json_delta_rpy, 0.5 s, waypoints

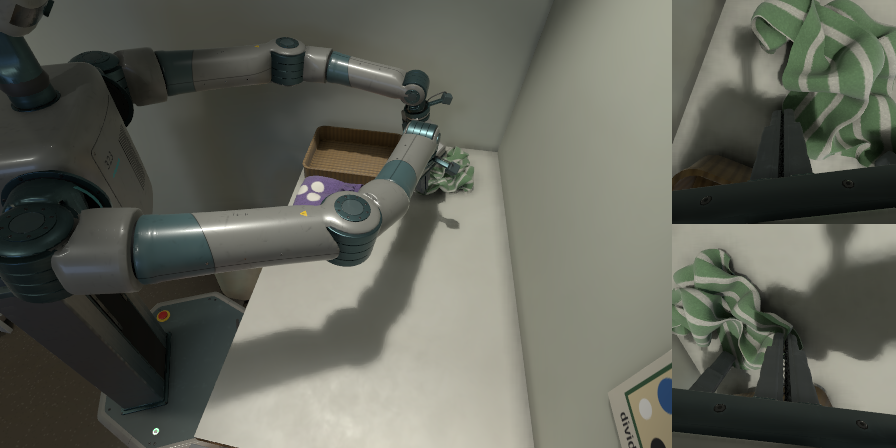R 811 87 34, 29 32 -90, -81 -41 -41, 3. L 867 205 21, 26 -2 -97, 9 -99 5, 2. Base. Camera 388 -646 772, 15 66 -74, 97 -24 -1

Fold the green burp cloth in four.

{"right": {"position": {"x": -9.1, "y": -19.5, "z": 78.5}, "rotation": {"roll": 1.6, "pitch": 3.8, "yaw": -8.8}, "grip": 0.02}, "left": {"position": {"x": -1.1, "y": -9.5, "z": 87.4}, "rotation": {"roll": -6.6, "pitch": 2.2, "yaw": 9.9}, "grip": 0.00}}
